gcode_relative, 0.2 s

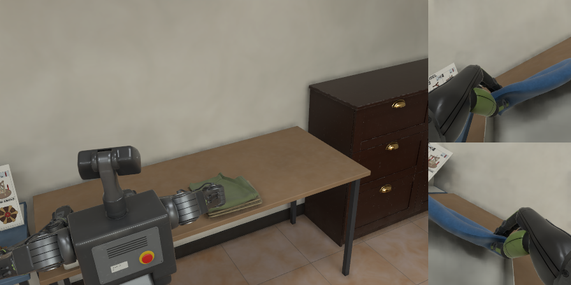R 543 -76 106, 55 25 -80, 82 4 58, 5, tips 16 33 126, 22 54 126, 4 53 126, -13 48 122, -28 49 109. L 548 132 107, 54 -26 -80, -82 6 -57, 5, tips 16 -33 125, 20 -55 127, 6 -52 126, -12 -47 121, -28 -49 109. Base. Camera -1027 110 1166, 82 -35 -45, -42 -90 -6

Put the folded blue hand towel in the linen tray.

T1 G91 G1 X-9.8 Y-0.6 Z-8.0 A0.0 B-0.4 C0.0 S0.0
T2 G91 G1 X-10.7 Y-1.0 Z-9.7 A-0.3 B-0.6 C0.0 S0.0
